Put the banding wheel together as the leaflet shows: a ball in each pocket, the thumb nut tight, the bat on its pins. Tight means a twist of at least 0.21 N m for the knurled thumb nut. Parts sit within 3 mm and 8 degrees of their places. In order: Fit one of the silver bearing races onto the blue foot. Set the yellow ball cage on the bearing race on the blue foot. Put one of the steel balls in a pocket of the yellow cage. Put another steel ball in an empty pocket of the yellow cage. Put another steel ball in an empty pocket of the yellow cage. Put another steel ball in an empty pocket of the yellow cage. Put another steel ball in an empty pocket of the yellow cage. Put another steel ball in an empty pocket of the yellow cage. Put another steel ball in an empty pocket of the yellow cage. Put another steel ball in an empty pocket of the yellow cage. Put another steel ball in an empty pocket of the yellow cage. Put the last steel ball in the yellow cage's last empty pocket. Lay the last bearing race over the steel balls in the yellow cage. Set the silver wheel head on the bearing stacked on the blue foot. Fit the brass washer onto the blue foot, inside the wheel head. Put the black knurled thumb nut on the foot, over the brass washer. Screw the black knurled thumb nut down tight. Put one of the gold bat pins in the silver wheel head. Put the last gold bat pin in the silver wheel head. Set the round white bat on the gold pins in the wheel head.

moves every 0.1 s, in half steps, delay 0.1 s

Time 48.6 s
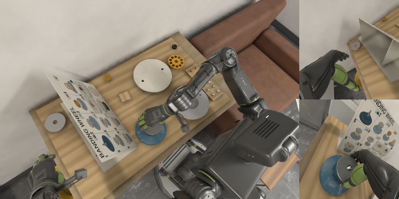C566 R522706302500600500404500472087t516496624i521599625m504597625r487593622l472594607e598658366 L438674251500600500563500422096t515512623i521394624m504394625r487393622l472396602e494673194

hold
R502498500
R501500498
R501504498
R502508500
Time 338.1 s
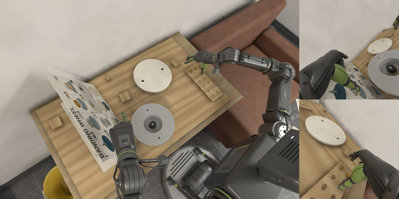C566 R584712389491599505418490556096t515489624i523605625m506600626r490540566l479539560e683681365 L493670288490591541522542412070t515512623i515396624m506457574r490460567l479461560e505676182

hold
hold
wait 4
R499504494t500510501i500495500m500493500
R494510491t500516501i500488500m500487500
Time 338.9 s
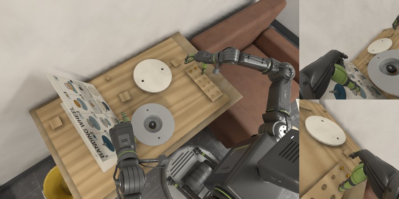C566 R584712389491599505418490556096t515488623i523603625m507606625r490540566l479539560e683681365 L493670288490591541522542412070t515512623i515396624m506457574r490460567l479461560e505676182

R494512491t500515501m500487500
R494514491t500513500i501494498m500487500
R497516495t500514500i501491499m500488500
R499518496t500514500i500487500m500488500
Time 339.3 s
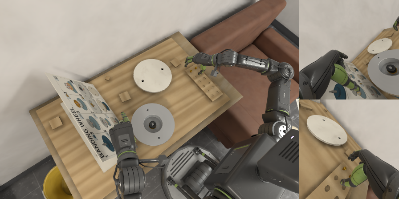C566 R582716388491599505418490556063t515510624i524589625m506587625r490540567l479539560e682682365 L493670288490591541522542412070t515512623i515396624m506457574r490460567l479461560e505676182

R501512498t500512500i500487500m500488500
R502504500t500510500i500488500m500488500
Rt500509500i500488500m500488500
Rt500499500i500499500m500499500r500500499
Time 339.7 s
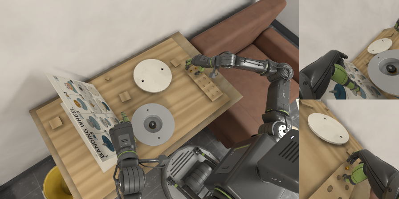C566 R582718387491599505418490556033t515524624i524572625m506572625r490540567l479539560e682682365 L493670288490591541522542412070t515512623i515396624m506457574r490460567l479461560e505676182

Rt501505499i500498500m500498499r500500498l500500498
Rt500503500i500495500m500495500r500500499l500500499
Ri500495500m500496500
Rt500503500i500495500m500496500r500500501l500500501
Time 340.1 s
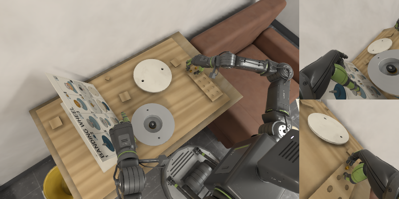C566 R582718387491599505418490556026t515527624i524568625m506568625r490540565l479539559e682682365 L493670288490591541522542412070t515512623i515396624m506457574r490460567l479461560e505676182

Rt500504500i500495500m500495500
Rt500504500
Rt500504500i500495500m500496500
Rt500504500i500495500m500495500
